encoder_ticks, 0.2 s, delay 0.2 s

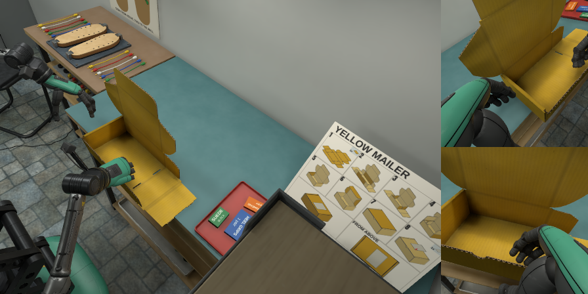R joints 7 33 -22 132 26 -70 54, 426 -82 55, 3 48 -88, 100 -6 0, 43, tips 15 14 124, 21 73 125, 4 69 124, -12 71 122, -28 73 110. L joints 50 66 -47 123 76 -62 36, 435 142 127, -20 -29 -93, -93 36 9, 88, tips 15 5 124, 21 -98 126, 4 -98 125, -13 -99 122, -28 -99 105. Torso joints 272. Base. Camera 254 -634 826, 50 40 -76, 71 -70 10
2130,2429,1797,3547,2338,1251,2667,43,15,14,124,21,73,125,4,69,124,-12,71,122,-28,73,110,2615,2800,1516,3451,2909,1339,2454,88,15,5,124,21,-98,126,4,-98,125,-13,-99,122,-28,-99,105,272,0,0,2048

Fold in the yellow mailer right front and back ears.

2005,2513,1930,3562,2451,1396,2615,76,15,1,124,21,90,126,4,90,125,-12,91,122,-28,91,108,2700,2610,1437,3388,2788,1229,2454,88,15,5,124,21,-98,126,4,-98,125,-13,-99,122,-28,-99,105,272,0,0,2048
